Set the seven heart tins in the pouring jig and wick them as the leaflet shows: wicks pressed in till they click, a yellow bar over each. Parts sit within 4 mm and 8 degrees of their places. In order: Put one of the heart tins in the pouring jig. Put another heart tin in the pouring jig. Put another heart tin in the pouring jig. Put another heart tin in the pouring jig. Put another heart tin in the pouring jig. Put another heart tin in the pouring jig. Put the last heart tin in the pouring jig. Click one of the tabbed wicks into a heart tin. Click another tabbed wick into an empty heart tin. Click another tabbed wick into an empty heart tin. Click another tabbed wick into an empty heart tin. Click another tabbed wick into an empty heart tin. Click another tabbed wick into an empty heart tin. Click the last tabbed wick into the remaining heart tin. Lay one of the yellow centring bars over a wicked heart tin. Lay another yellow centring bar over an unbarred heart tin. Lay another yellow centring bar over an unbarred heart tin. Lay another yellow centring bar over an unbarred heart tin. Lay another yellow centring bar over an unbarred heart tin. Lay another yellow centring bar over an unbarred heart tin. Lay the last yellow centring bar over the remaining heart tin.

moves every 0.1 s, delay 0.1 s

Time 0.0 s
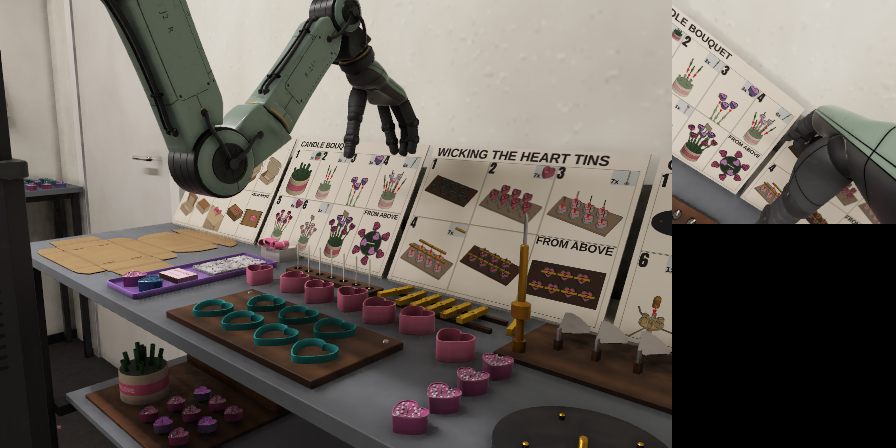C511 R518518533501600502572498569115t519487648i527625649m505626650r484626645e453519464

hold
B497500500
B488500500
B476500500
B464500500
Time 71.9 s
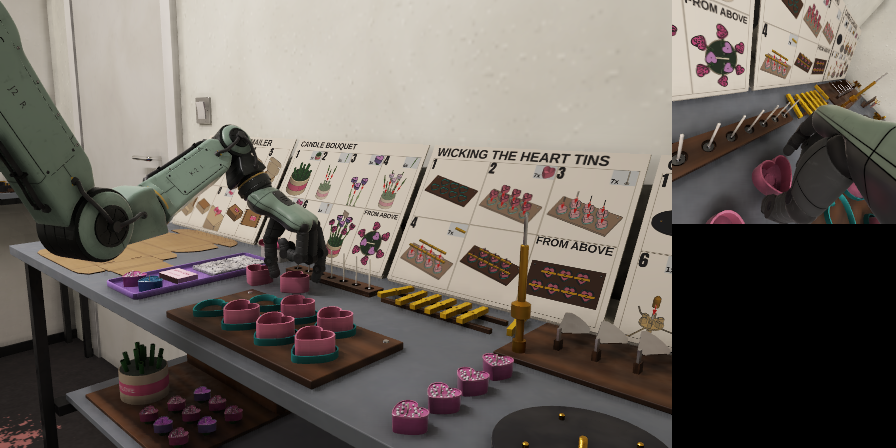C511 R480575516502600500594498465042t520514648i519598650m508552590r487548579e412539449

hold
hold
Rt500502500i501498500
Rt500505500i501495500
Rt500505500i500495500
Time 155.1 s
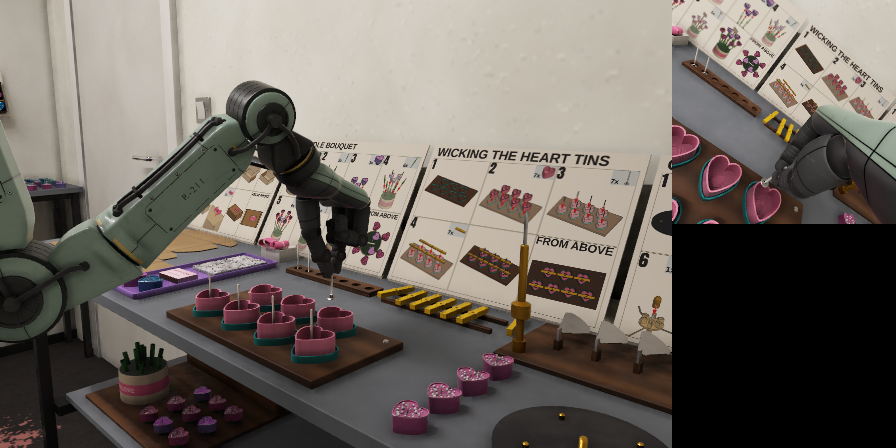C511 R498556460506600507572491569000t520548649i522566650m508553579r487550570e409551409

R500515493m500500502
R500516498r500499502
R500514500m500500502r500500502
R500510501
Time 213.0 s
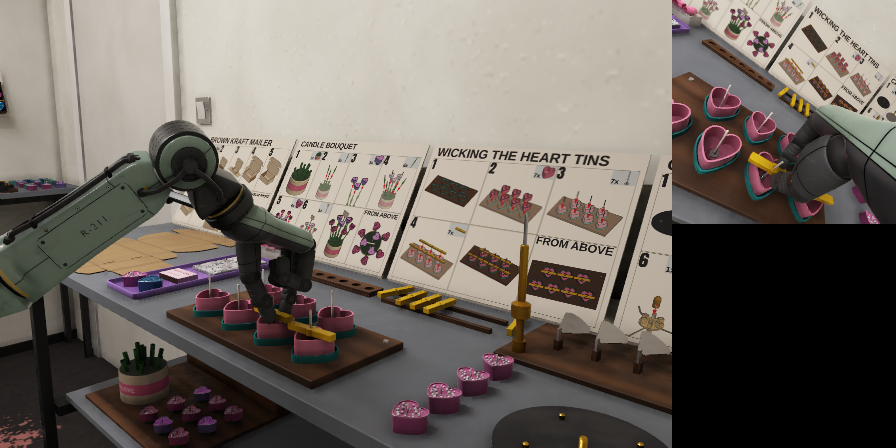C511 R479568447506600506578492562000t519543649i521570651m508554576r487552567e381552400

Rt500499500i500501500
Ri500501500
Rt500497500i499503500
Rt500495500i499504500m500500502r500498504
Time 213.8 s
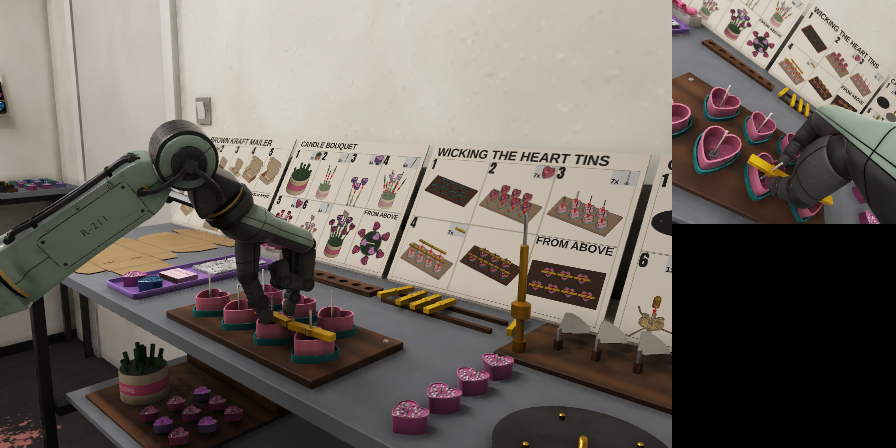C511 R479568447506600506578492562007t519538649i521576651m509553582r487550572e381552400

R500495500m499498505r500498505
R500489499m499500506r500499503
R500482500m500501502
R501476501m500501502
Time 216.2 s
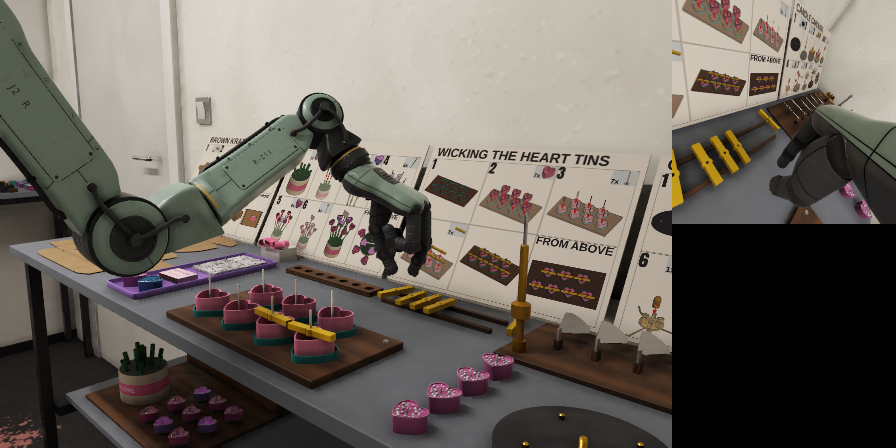C511 R527560473508600497590492456005t519539649i521573651m508552589r487548580e431538435

R524508513500517499500
R522507513500516499500
R517509510500513499500
R512511507500509499500
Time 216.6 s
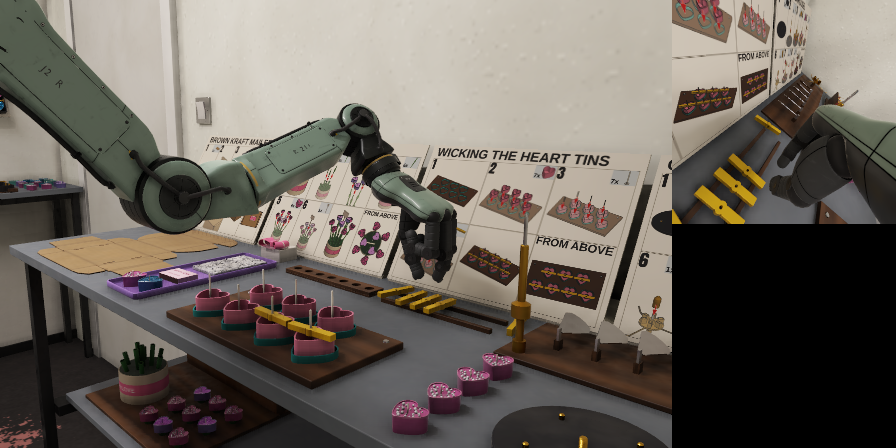C511 R537564479507600495575492434005t519539649i521573651m508552589r487548580e443526446

R507514504500505500500
R503515503
R501514501
R501511500
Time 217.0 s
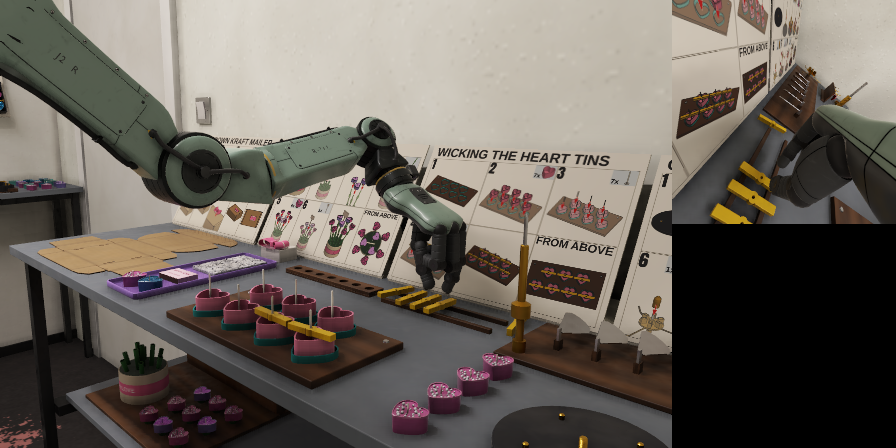C511 R541570481506600494568492428005t519539649i521573651m508552589r487548580e447520450

R501506500
R500502500
hold
hold
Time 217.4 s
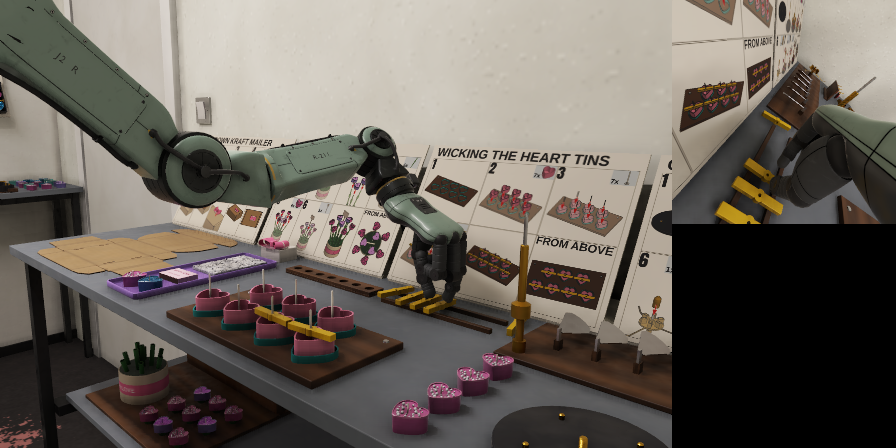C511 R541573481506600494569492428005t519539649i521573651m508552589r487548580e447520450

R500501500
R500503500500501500500
R499505500
R499505500500501500500
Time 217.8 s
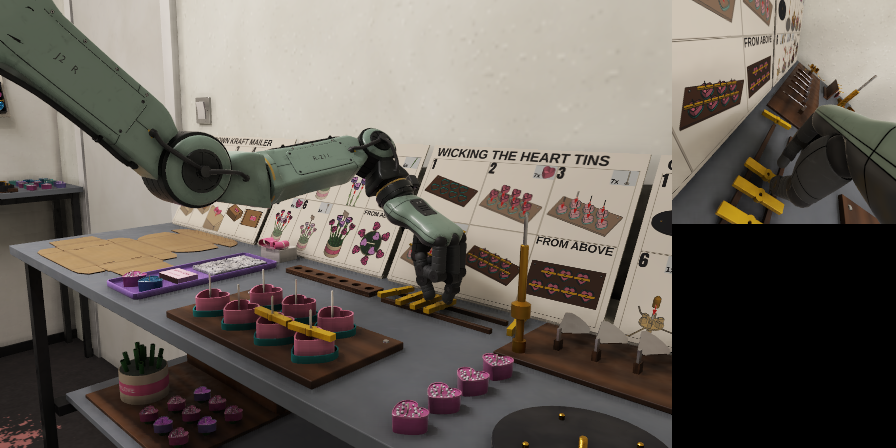C511 R541574481506600494568492427005t519539649i521573651m508552589r487548580e447520450

R499506500500502500500
R500506501
R500505501
R500505500
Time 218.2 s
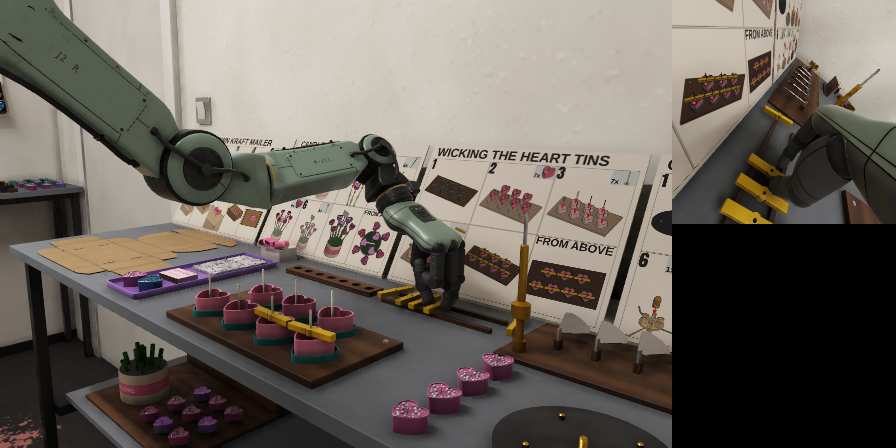C511 R541577481506600494567492426005t519539649i521573651m508552589r487548580e447519450

R501505499
hold
hold
hold
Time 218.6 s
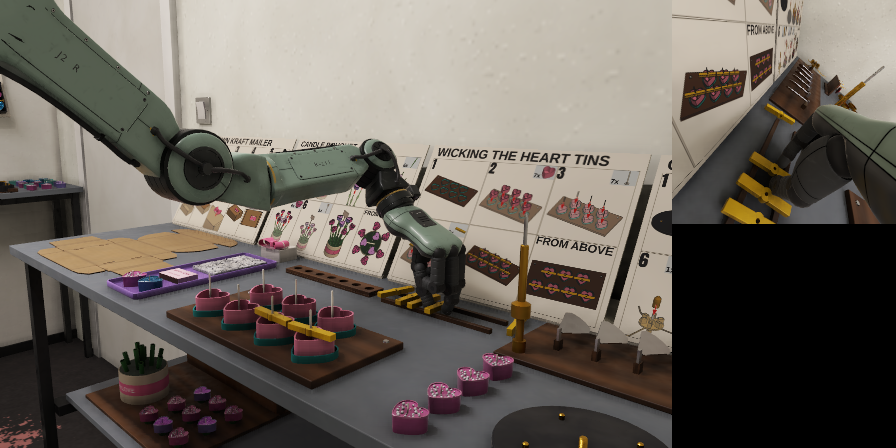C511 R541578481506600494567492426005t519539649i521573651m508552589r487548580e448519450

hold
Rt500501500i500498500
R499500501t500504500i501494500
Rt500505500i501493500
Rt500505500i501493500
Rt500503499i500496498
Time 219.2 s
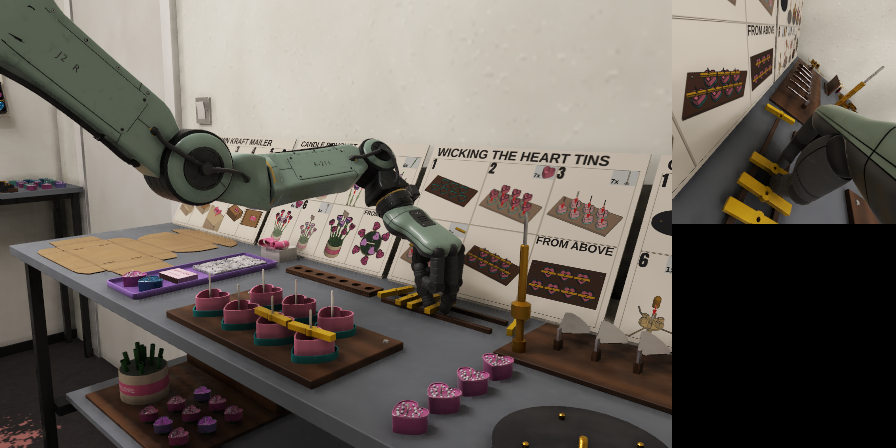C511 R541578481506600494567492426000t519541649i522569651m508552589r487548580e448519450

Rt501506498i501492497m500500498r500500498
R500500500t501510497i502490496m500500496r500500496
R500496500t501510497
R500491500t501511497m500500496r500500496
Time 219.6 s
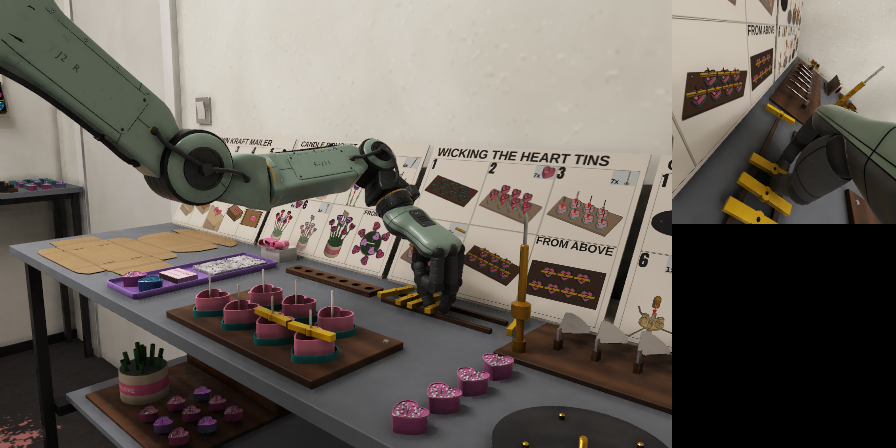C511 R541578481506600494567492426000t519542649i522568651m508552587r487548577e448519450

R500486500i501490497m500500496r500500497
R500483500r500500497
R496480499t502510497m500500496r500501497
R492478498500499500500
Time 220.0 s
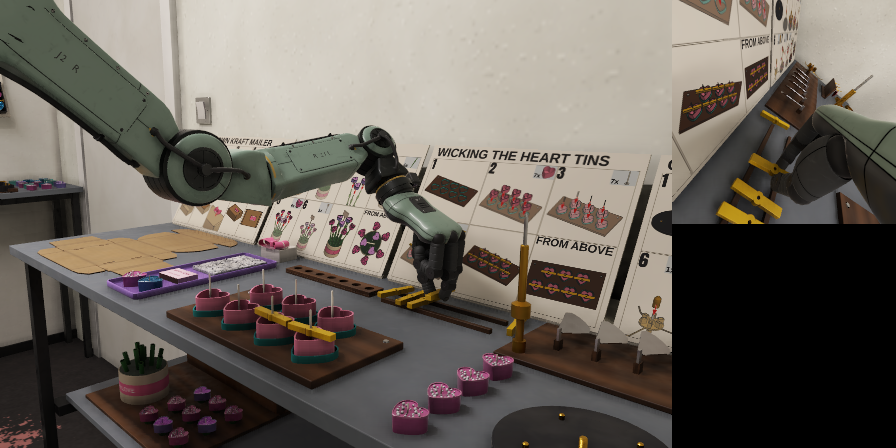C511 R541571481506600494567492426000t519542649i522568651m508552582r487548573e447520450

R490482498500493500500m500500496r500501497
R488488498500487500500
R485493497500484500500m500500497r500501497
R481494496500483500500m500501497
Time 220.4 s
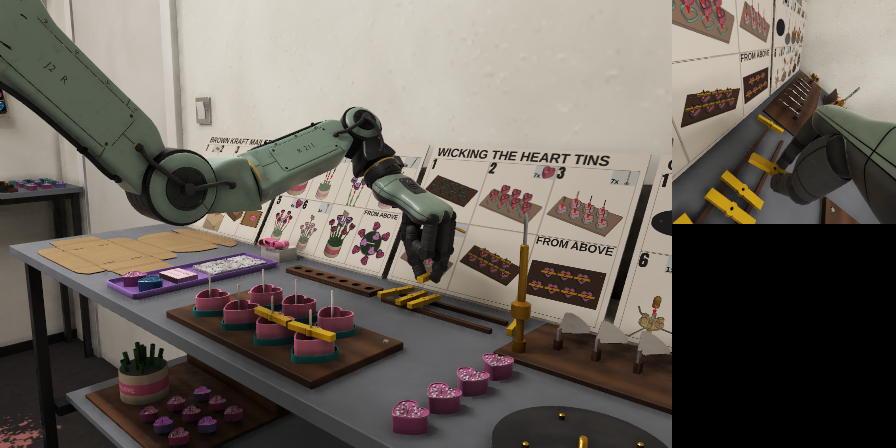C511 R536564480507600496576492436000t519542649i522568651m508553578r487550570e442526447

R478494495499483501500
R477493494499483500500r500502499
R478492494500483500500
R479492495500482500500
